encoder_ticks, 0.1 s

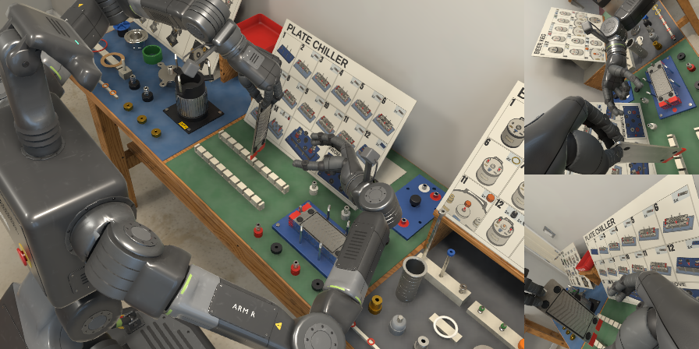R joints 54 48 -46 87 131 -56 19, 504 -122 206, -43 88 -19, 90 42 -12, 77, tips 15 1 125, 24 92 126, 6 93 126, -10 41 66, -22 39 60. L joints 107 28 -79 105 83 -70 10, 470 -9 292, 25 12 -96, -39 92 1, 0, tips 15 -38 124, 24 -52 125, 7 -54 125, -10 -42 56, -22 -42 51. Torso joints 252. Base. Camera -105 -747 1103, 41 53 -75, 79 -61 0
2659,2595,1522,3035,3539,1412,2260,77,15,1,125,24,92,126,6,93,126,-10,41,66,-22,39,60,3264,2362,1144,3248,2992,1253,2160,0,15,-38,124,24,-52,125,7,-54,125,-10,-42,56,-22,-42,51,252,0,0,2048

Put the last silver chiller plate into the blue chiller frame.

2631,2555,1551,3008,3599,1404,2239,77,15,2,125,24,93,126,6,93,126,-10,41,66,-21,39,60,3300,2273,1128,3203,2950,1230,2257,0,16,-49,120,22,-46,123,6,-49,123,-10,-42,57,-21,-42,51,251,0,0,2048
